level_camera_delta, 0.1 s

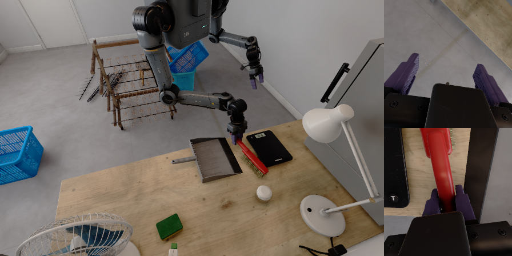R 240 799 651, 12 97 -20, -87 0 -49, 26. L 453 749 1114, 33 90 -28, -65 0 -76, 94. Base. Camera 851, 0 73 68, 100 0 0

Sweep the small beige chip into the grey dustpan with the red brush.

R498501516500509501474 L500500500
